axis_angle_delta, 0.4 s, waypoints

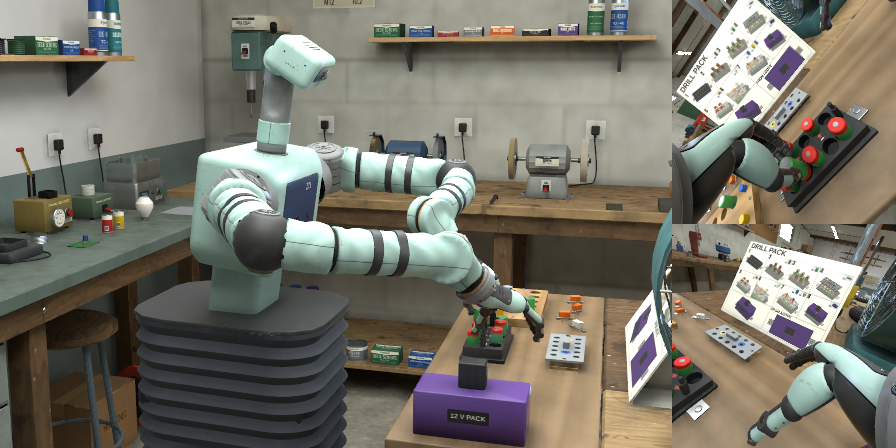R 559 -234 98, -9 50 -86, 99 17 0, 81, tips 13 -10 103, 18 89 104, 3 90 105. L 482 -22 69, 2 4 -100, -100 0 -2, 15, tips 13 -25 104, 18 -51 105, 4 -54 105. Base. Camera 727 -1658 542, -31 93 -18, 95 31 0

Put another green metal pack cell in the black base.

right position: 0.0 0.0 -0.1; rotation: -0.56 -0.72 -0.41 0.3
left position: 0.1 0.1 -0.2; gripper: 0.0; thumb: 0.0 -0.7 -0.2; index: 0.0 0.3 -0.1; middle: 0.0 0.5 -0.1
base: 0.0 0.0 0.0
